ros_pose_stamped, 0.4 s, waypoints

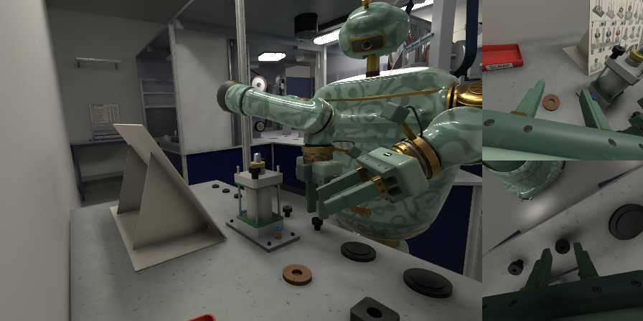R 399 6 897, 1 0 -100, 39 92 0, 36. L 532 111 985, 60 -67 -44, -74 -67 0, 57. Base. Camera 893 317 1125, -64 -74 -18, -75 66 -5
right_pose: {position: {x: 0.3993, y: 0.0058, z: 0.8971}, orientation: {x: 0.200, y: 0.980, z: 0.001, w: 0.003}}
right_gripper: {position: 0.0356}
left_pose: {position: {x: 0.5322, y: 0.1111, z: 0.9852}, orientation: {x: 0.774, y: -0.345, z: 0.485, w: 0.216}}
left_gripper: {position: 0.0565}
base: {forward: 0.0000, left: 0.0000, turn_left: 0.000}

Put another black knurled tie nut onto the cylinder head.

right_pose: {position: {x: 0.4000, y: 0.0059, z: 0.8738}, orientation: {x: 0.200, y: 0.980, z: 0.001, w: 0.004}}
left_pose: {position: {x: 0.5324, y: 0.1109, z: 0.9853}, orientation: {x: 0.774, y: -0.345, z: 0.485, w: 0.216}}
